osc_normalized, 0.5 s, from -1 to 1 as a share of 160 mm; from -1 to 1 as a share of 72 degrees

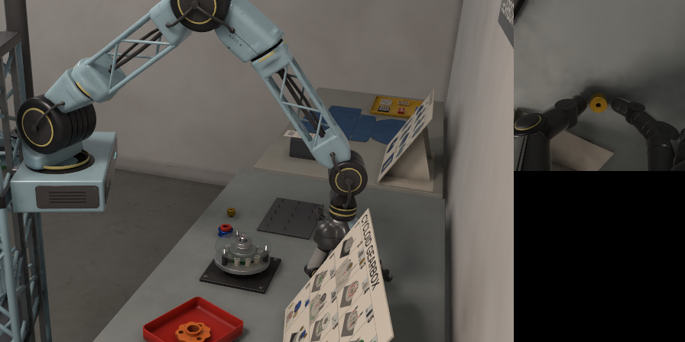R 697 -260 29, 0 0 -100, 96 29 0, 33, tips 0 -29 176, 30 125 157, 0 27 178, -30 125 157. Camera 334 -1448 792, 13 92 -37, 99 -12 5

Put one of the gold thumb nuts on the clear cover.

[0.000, 0.000, 0.000, 0.000, 0.000, 0.000, 0.72, 0.000, 0.037, -0.001, 0.000, 0.000, 0.000, 0.000, -0.043, -0.001, 0.000, 0.000, 0.000]
